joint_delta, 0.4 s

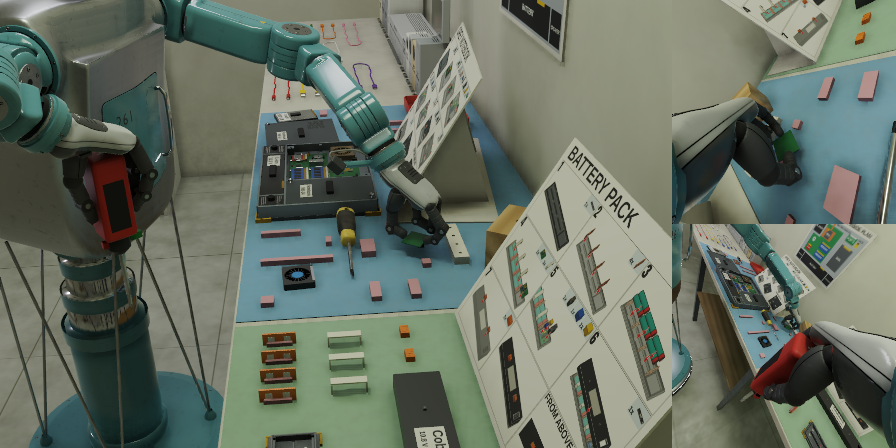R joints 3 63 48 118 111 -102 -24, 335 -395 238, -2 15 -99, 62 78 10, 35, tips 15 13 124, 21 63 125, 5 64 125. L joints 86 1 -92 55 53 -52 49, 649 -41 21, 0 0 -100, -95 31 0, 18, tips 17 -24 107, 18 -69 108, 6 -45 64. Torso joints 249. Base. Camera 818 -1144 624, -24 86 -45, 97 24 -5

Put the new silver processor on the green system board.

R500501500500501500501485t503544486i498472486m500484493 L508620502709548523435496t500498499i501504499m500500500 B500500500
